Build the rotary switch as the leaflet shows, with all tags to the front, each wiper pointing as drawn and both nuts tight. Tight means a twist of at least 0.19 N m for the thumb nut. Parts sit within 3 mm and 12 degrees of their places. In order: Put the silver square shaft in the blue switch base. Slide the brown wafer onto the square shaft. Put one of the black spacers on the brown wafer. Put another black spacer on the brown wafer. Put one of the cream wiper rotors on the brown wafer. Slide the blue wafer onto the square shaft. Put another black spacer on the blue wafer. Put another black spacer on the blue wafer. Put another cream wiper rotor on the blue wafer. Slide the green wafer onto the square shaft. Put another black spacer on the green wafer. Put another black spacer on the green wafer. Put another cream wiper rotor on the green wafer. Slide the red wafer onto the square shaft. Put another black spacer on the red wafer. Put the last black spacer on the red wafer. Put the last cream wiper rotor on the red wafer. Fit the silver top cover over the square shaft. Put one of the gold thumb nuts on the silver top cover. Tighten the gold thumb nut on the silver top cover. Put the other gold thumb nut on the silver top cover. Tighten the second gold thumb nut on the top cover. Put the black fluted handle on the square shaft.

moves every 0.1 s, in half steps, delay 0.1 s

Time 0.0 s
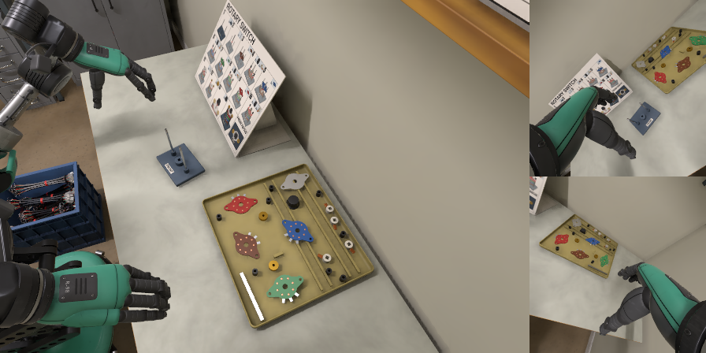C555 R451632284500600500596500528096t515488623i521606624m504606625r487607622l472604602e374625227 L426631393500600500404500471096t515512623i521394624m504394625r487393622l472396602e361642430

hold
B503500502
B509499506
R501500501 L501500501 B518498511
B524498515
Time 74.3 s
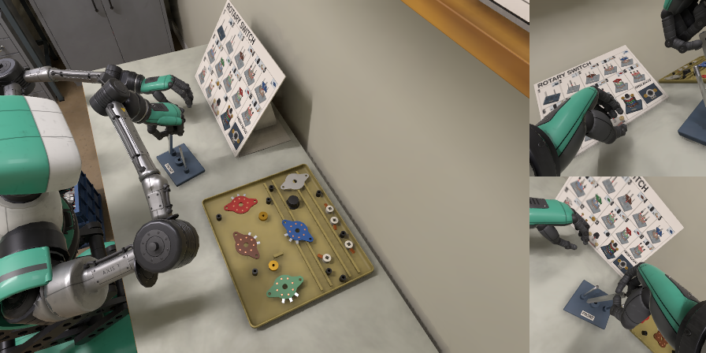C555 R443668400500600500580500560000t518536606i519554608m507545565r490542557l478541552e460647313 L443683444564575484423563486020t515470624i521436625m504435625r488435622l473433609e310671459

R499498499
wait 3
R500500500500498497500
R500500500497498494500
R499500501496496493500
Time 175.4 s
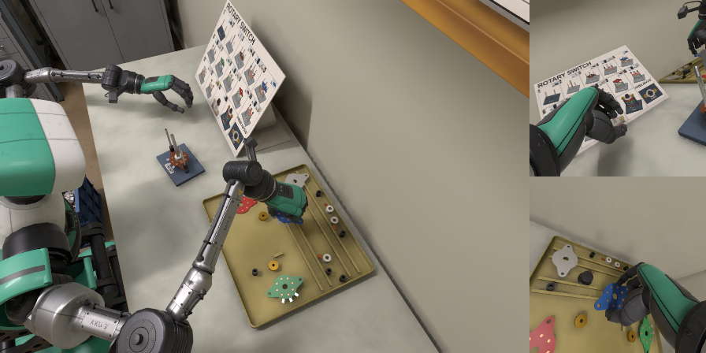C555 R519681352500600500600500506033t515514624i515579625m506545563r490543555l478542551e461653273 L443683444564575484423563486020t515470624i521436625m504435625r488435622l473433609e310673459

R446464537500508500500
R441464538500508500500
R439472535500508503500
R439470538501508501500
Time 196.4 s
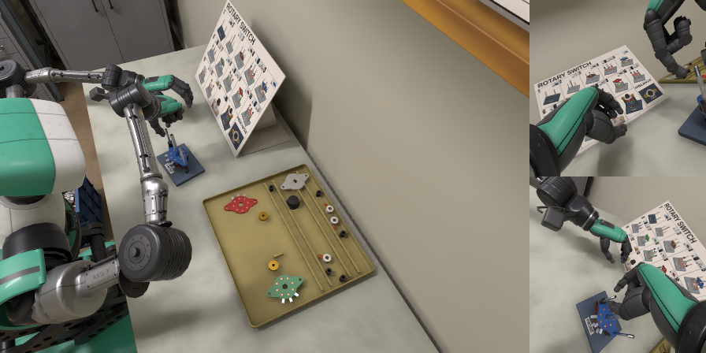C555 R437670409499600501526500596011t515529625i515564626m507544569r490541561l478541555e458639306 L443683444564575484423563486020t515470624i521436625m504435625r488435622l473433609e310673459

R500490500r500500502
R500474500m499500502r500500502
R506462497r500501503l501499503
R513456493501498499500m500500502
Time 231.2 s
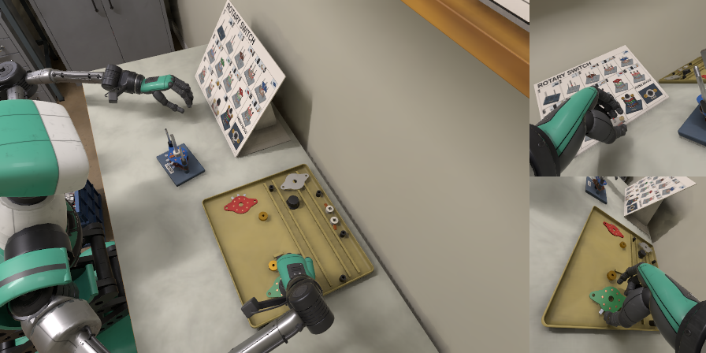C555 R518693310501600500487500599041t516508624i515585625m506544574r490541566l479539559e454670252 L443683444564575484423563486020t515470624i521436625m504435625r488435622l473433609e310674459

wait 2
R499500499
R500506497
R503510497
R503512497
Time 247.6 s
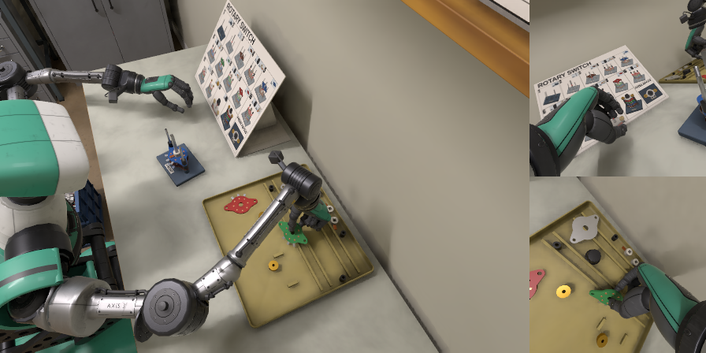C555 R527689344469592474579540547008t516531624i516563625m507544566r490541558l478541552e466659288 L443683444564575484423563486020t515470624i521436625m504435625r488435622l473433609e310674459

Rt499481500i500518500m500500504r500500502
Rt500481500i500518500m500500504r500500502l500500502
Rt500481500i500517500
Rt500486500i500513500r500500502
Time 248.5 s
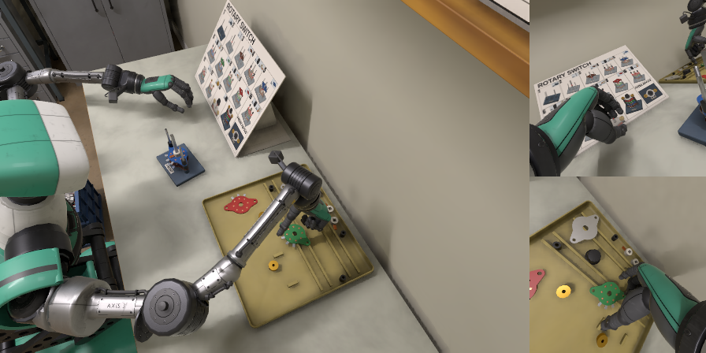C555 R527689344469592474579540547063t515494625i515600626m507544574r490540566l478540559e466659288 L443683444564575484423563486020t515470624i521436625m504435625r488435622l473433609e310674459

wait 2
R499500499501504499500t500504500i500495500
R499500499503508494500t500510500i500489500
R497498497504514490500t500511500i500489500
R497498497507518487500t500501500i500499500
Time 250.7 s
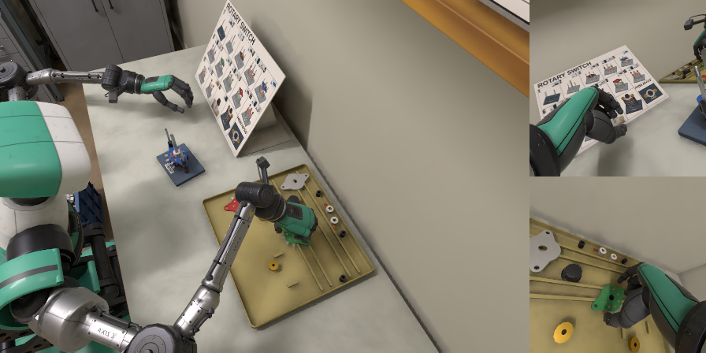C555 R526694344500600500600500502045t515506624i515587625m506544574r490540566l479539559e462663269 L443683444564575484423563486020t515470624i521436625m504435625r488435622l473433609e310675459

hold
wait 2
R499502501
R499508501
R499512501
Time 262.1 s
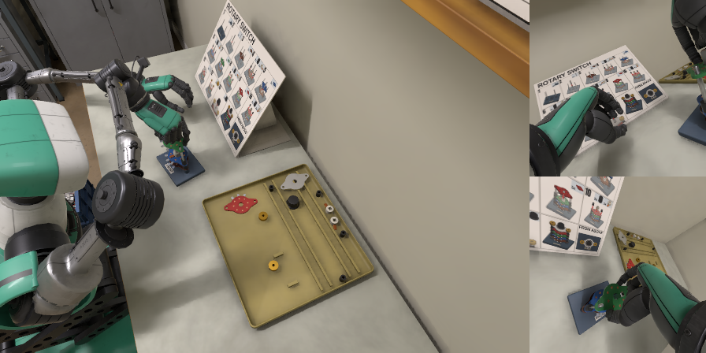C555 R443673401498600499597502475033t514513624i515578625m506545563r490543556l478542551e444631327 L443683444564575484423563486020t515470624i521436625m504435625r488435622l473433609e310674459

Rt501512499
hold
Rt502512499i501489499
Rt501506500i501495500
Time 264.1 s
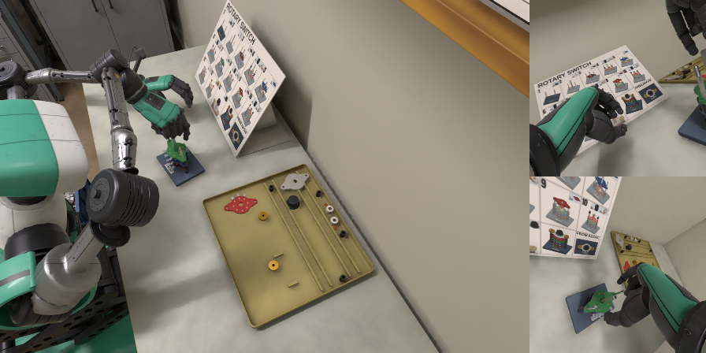C555 R444666401498600499597502475042t515508625i515585625m506544574r490540566l479539559e442629326 L443683444564575484424563486020t515470624i521436625m504435625r488435622l473433609e310674459

R499482499
hold
hold
hold
R507496493500498500500t500505500i500494500
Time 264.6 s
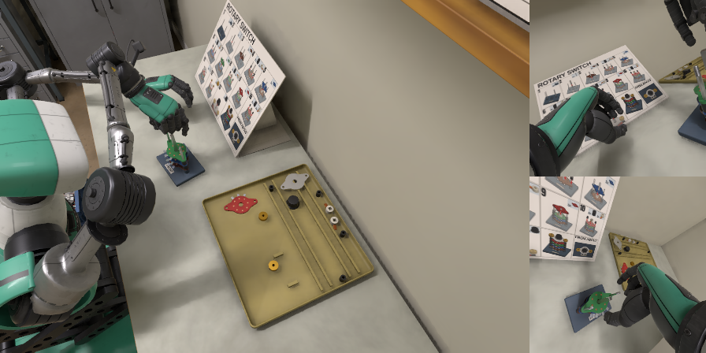C555 R444662401498600499597502475042t515508625i515585625m506544574r490540566l479539559e441627327 L443683444564575484423563486020t515470624i521436625m504435625r488435622l473433609e310674459

R517492485500496500500t500511500i500489500
R533490474501490499500t500511500i500488500e519496460
R546490464501482499500t500510500i500488500e526498444
R556492456501474499500t500509500i500488500e535504428
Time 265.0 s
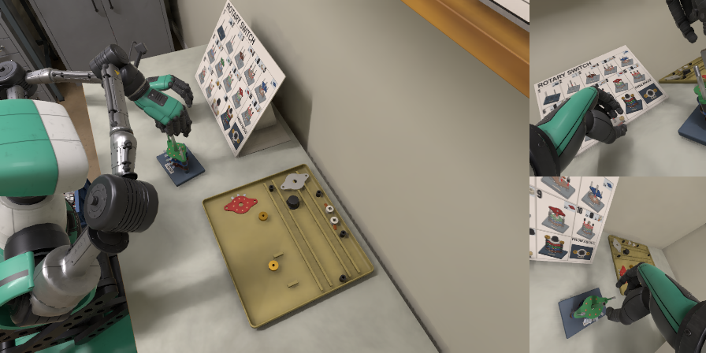C555 R448661397498600499598501480027t515518625i515574626m506544574r490540566l479539559e443627323 L443683445564575484424563486020t515470624i521436625m504435625r488435622l473433609e310674459

R560496452501470499500t500509500i500494500e538512423
R564498450500472497500t500509500i500494500e536516421
R567504448500478497500t500503499i500494499e532522426
R567502448501484499500t500501500i500497500e525522427
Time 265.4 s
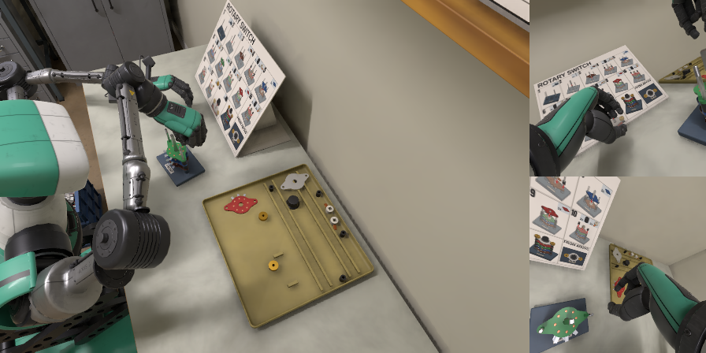C555 R461660387500600499600500500012t515528625i515565626m506544574r490540566l479539559e450629307 L443683444564575484424563486020t515470624i521436625m504435625r488435622l473433609e310674459

R567506445500488500500t500501499i500498499e522524430
R569508445500488500500t501506499i501495499m500500499r500500499l500500499e520526433
R569510445501488499500t501500500i500501500m500500501r500500501l500500501e517528433
R571516443500488497500t500503500i500498500m499500500r499500500l501500500e513532435
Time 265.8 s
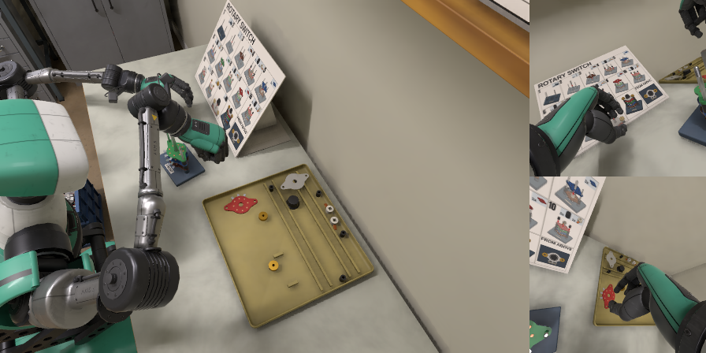C555 R476662376500600500600500509006t515531624i516560625m506544573r490540565l479539559e455634293 L443683444564575484424563486020t515470624i521436625m504435625r488435622l473433609e310674459

R572516445500488497500t499499501i499504501m500500501r500500501l500500501
R571518446500488500500
R571518446501490499500
R571522443500490497500
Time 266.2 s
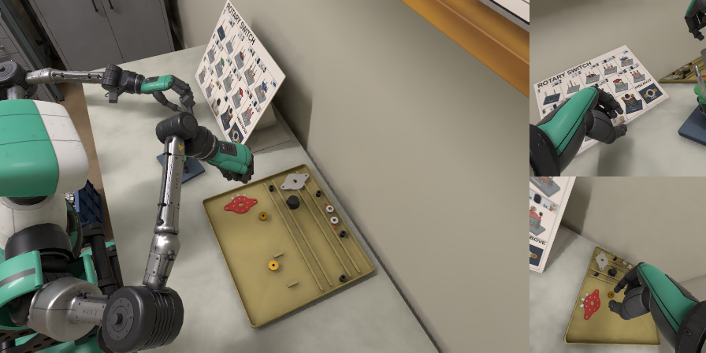C555 R491666365500600500598500518008t515530624i515563626m506544574r490540566l479539560e458641280 L443683444564575484423563486020t515470624i521436625m504435625r488435622l473433609e310674459

R571526443500488497500e497532448
R574524443501488499500e495530453
R575520444501488499500e496530460
R577524446500488500500e498530468
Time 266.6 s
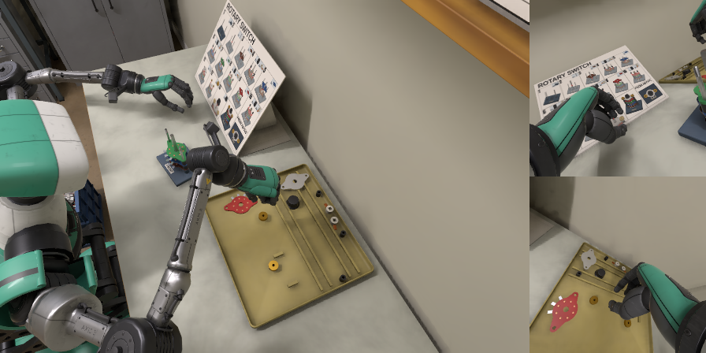C555 R508671352502600500596498527008t515530625i515563626m506544575r490540566l478539560e457650267 L443683444564575484423563486020t515470624i521436625m504435625r488435622l473433609e310674459

R575522444501488499500
R574528443500490497500
R575524444500490497500
R572522445501490499500
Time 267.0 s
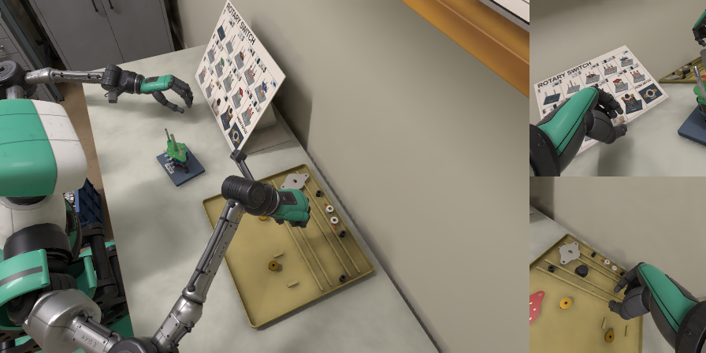C555 R524676340502600501594498535008t515530625i515563626m506544575r490540566l478539560e457656262 L443683444564575484423563486020t515470624i521436625m504435625r488435622l473433609e310674459

R568520443501492499500
R567520442
R567520445501496499500e500508500
R568524446501494499500e503506503
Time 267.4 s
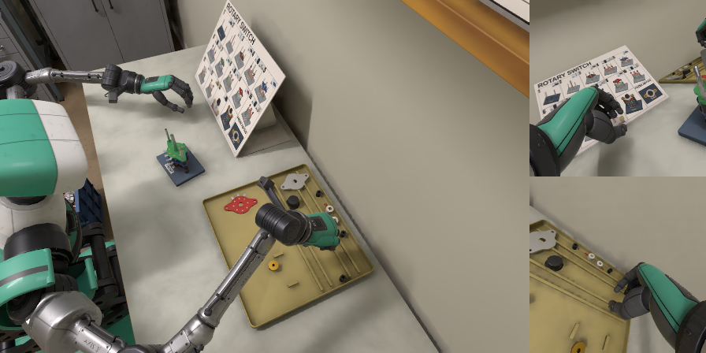C555 R538681328502600501592497539008t515530625i515563626m506544575r490540566l478539560e457659261 L443683444564575484424563486020t515470624i521436625m504435625r488435622l473433609e310674459

R565524446
R558526451499496499500
R551522458
R536514468500498497500
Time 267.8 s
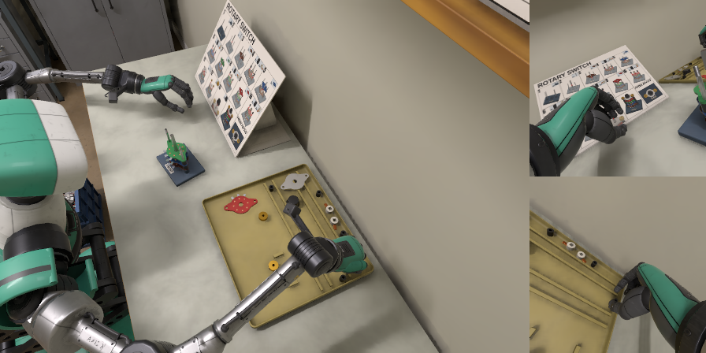C555 R550686319502600501591497542008t515530625i515563626m506544575r490540566l478539560e458660262 L443683444564575484423563486020t515470624i521436625m504435625r488435622l473433609e310674459

R522510477
R511514486
R503520494500500500500
R499520499
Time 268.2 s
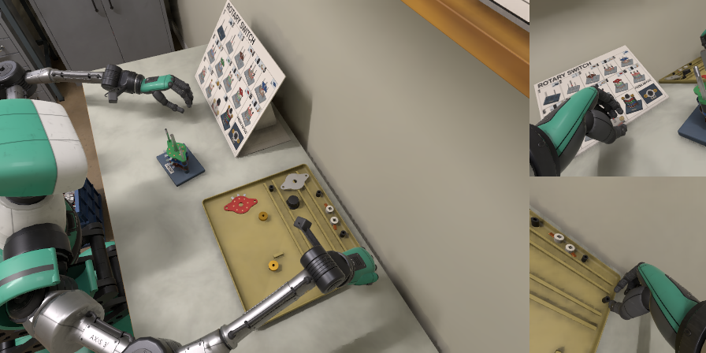C555 R554690315503600501590497543008t515530625i515563626m506544575r490540566l478539560e459662263 L443683444564575484424563486020t515470624i521436625m504435625r488435622l473433609e310674459

R497516500
R499512499
R500508500
R500504500
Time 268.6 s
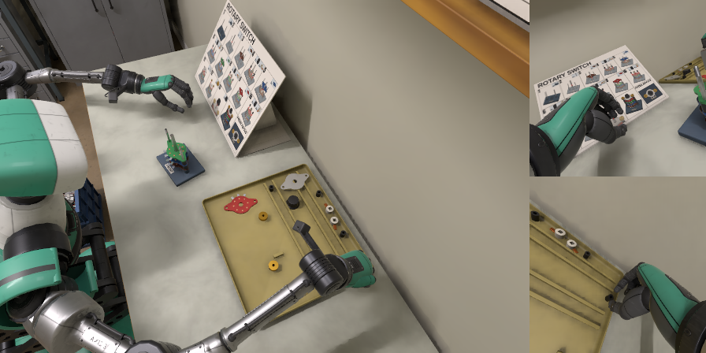C555 R554692315503600501590497543008t515530625i515563626m506544575r490540566l478539560e459663263 L443683444564575484423563486020t515470624i521436625m504435625r488435622l473433609e310674459

hold
R499500499
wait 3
R500502503
R500506503
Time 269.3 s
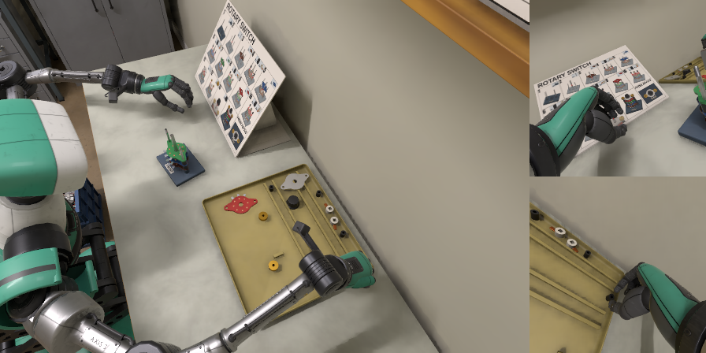C555 R554693315503600501590497543008t515530625i515563626m506544575r490540566l478539560e459664262 L443683444564575484423563486020t515470624i521436625m504435625r488435622l473433609e310674459

R502508504
R501508501
R501508501
R501506499
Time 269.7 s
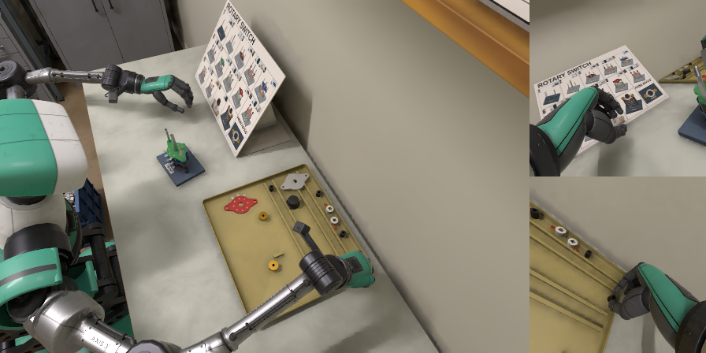C555 R554695316503600501590497543008t515530625i515563626m506544575r490540566l478539560e459664263 L443683444564575484423563486020t515470624i521436625m504435625r488435622l473433609e310674459

R500504500
R500504500
R500504500
R499504499
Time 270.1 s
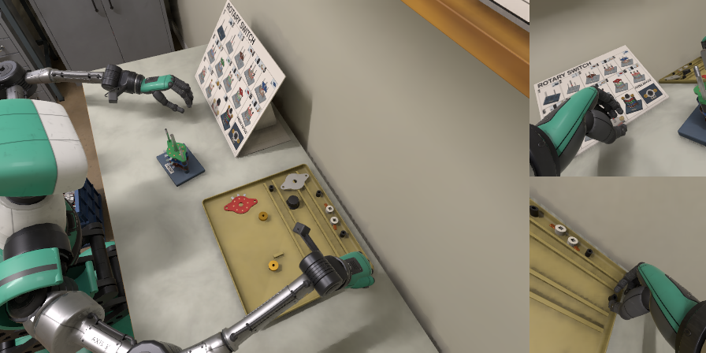C555 R554696316503600501590497543008t515530625i515563626m506544575r490540566l478539560e459665263 L443683444564575484423563486020t515470624i521436625m504435625r488435622l473433609e310674459

R497502500
R500500500
hold
hold
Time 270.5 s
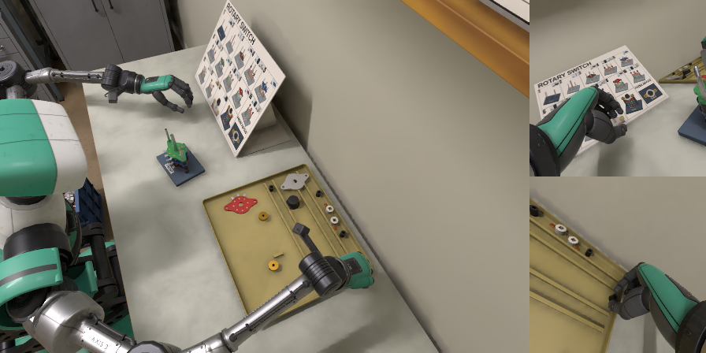C555 R554696316503600502590496543009t515530625i515563626m506544575r490540566l478539560e459665262 L443683444564575484424563486020t515470624i521436625m504435625r488435622l473433609e310674459

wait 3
R499500499501500496500
R497500497504500490500
R496500496505500489500
R496500496505500491500
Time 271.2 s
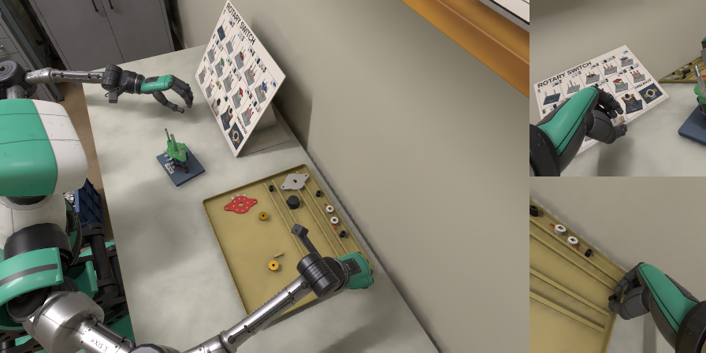C555 R554696316506600503590493543008t515530625i515563626m506544575r490540566l478539560e458665261 L443683444564575484423563486020t515470624i521436625m504435625r488435622l473433609e310674459

R496500499503500494500
hold
hold
hold
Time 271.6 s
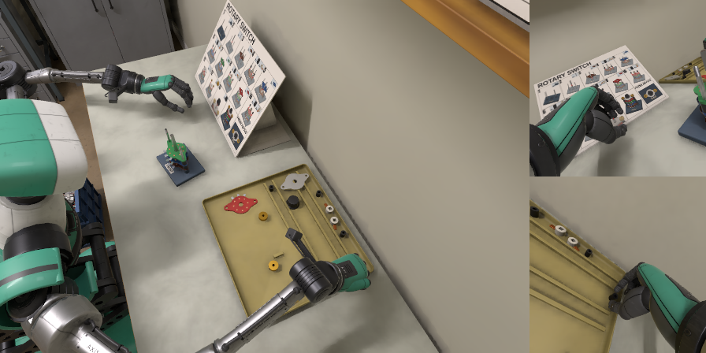C555 R554696315511599505590488542009t515530625i515563626m507544575r490540566l478539560e457667257 L443683444564575484423563486020t515470624i521436625m504435625r488435622l473433609e310674459

Rt501506500i501494500
R500500500
Rt500506500i501494500
Rt500504499i500496499m500500499l500500499
R499500499t500508497i501492497m500500497r500500497l501500498
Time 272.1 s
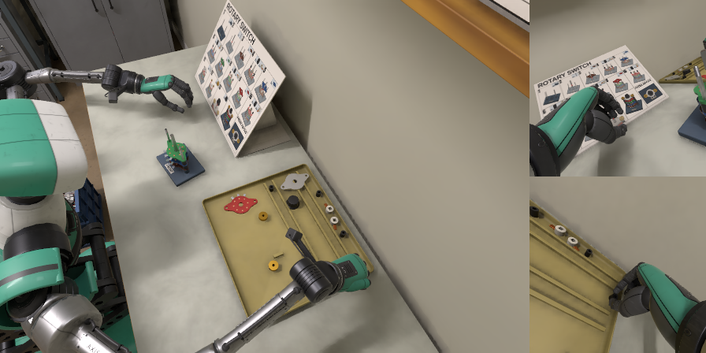C555 R554696315511599505590488542003t515534625i516559626m506544575r490540566l478539560e457667257 L443683444564575484424563486020t515470624i521436625m504435625r488435622l473433609e310674459

Rl501500497
Rt501509497i502491497m500500497r500500497
R500500500t501509498m500500497r500500497l501500497
Ri501492498m500500497r500500497
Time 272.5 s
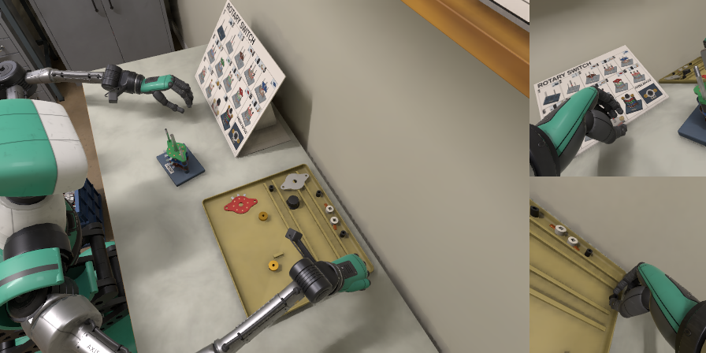C555 R554696315511599505590488542002t515535624i516558625m507544572r490540563l479539557e457667257 L443683444564575484423563486020t515470624i521436625m504435625r488435622l473433609e310674459

Rm500500497r500500497l500500498
Rm500500497r500500497l500501498
hold
R499498499m500500497r500501498l500501498
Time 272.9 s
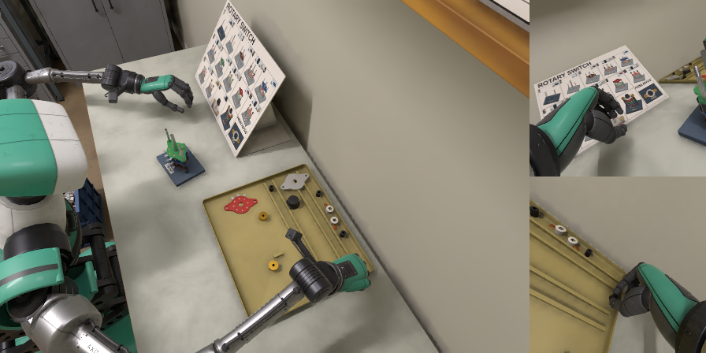C555 R554696315511599505590488542001t515535625i516559626m507544568r490540560l479539554e457667257 L443683444564575484424563486020t515470624i521436625m504435625r488435622l473433609e310674459

R499496499
R499494499
R500488500m500500499r499501499l500501499
R500484500
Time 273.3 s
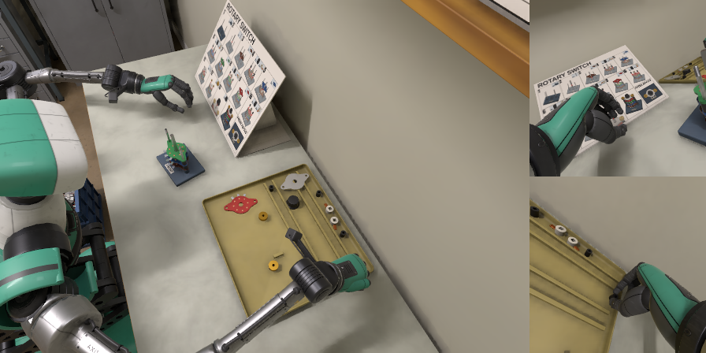C555 R554696315511599505590488542002t515535625i516558626m507544565r490541558l479540553e457667257 L443683444564575484423563486020t515470624i521436625m504435625r488435622l473433609e310674459

R500482500
R500484500
R500484500
R500484500
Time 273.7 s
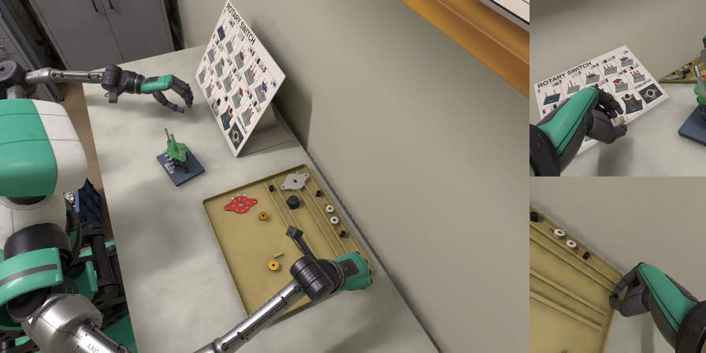C555 R554693315511599505590488542002t515535625i516558626m507544565r490542558l478541552e457666258 L443683444564575484424563486020t515470624i521436625m504435625r488435622l473433609e310674459

R500488500
R500494500
hold
hold
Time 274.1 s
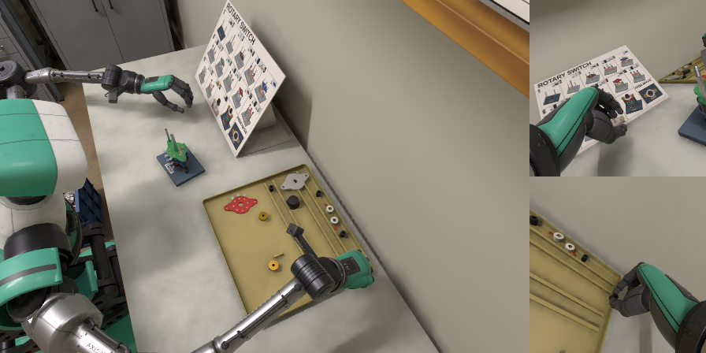C555 R554691315511599505590488542002t515535625i516558626m507544565r490542558l478541552e457665258 L443683444564575484423563486020t515470624i521436625m504435625r488435622l473433609e310674459

R500486500
R499472501500498500500
R492462506500496500500
R483458512500494500500
R465456528500490500500
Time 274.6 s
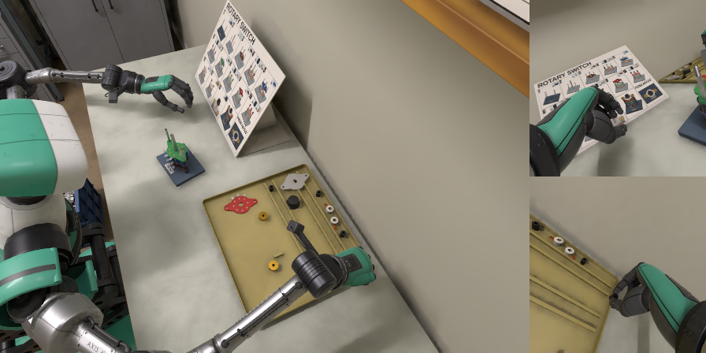C555 R553686316511599505589488544002t515535625i516558626m507544565r490542558l478541552e457664259 L443683444564575484423563486020t515470624i521436625m504435625r488435622l473433609e310674459

R449458545500488500500
R432460557500488500500e491484489
R424460563501490501500e491482492
R421466563500490503500e494486494
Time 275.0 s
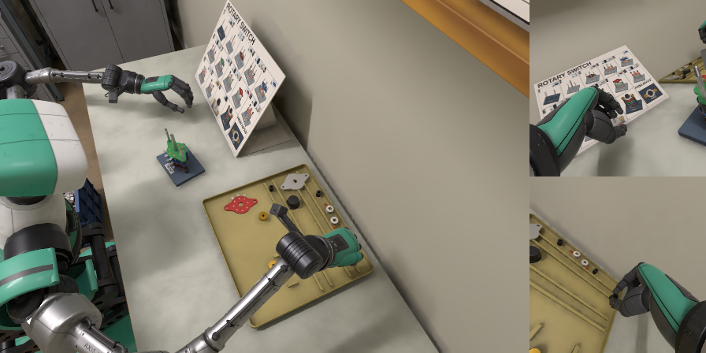C555 R544678324511599506586488550002t515535625i516558626m507544565r490542558l478541552e456661258 L443683444564575484423563486020t515470624i521436625m504435625r488435622l473433609e310673459

R425476561499488501500e497490500
R431480558499488501500
R436482555500488503500
R436482552500488503500
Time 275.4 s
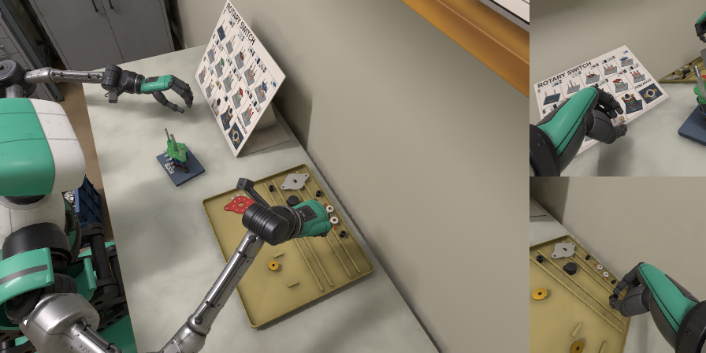C555 R528672337510599506582488557002t515535625i516558626m507544565r490542558l478541552e455659258 L443683444564575484423563486020t515470624i521436625m504435625r488435622l473433609e310673459

R435482551501488501500
R432482548500488500500
R430482547499488501500e500484508
R429482551500488503500e502482513
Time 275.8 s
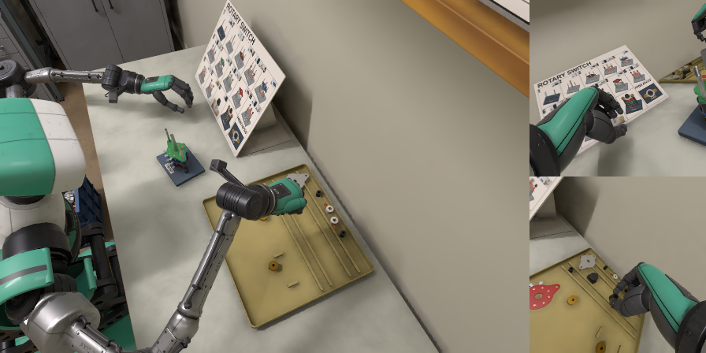C555 R514668347509599507577489563001t515535625i516558626m507544565r490542558l478541552e456658259 L443683444564575484423563486020t515470624i521436625m504435625r488435622l473433609e310673459

R429482554501488501500e503480517
R431484558499488501500
R432480560499488501500
R433484558500488500500
